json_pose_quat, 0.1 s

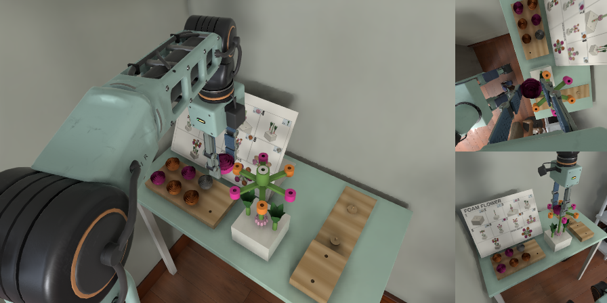R 425 136 335, 1 1 -100, 100 0 1, 47. Base. Camera 84 -157 842, 53 43 -73, 58 -81 -6
{"arm": {"position": [0.425, 0.136, 0.335], "rotation": [0.000, -0.707, -0.707, -0.004], "gripper": 0.047}, "base": [0.000, 0.000, 0.000]}

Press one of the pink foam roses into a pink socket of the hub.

{"arm": {"position": [0.441, 0.079, 0.356], "rotation": [0.000, -0.707, -0.707, 0.000], "gripper": 0.037}}
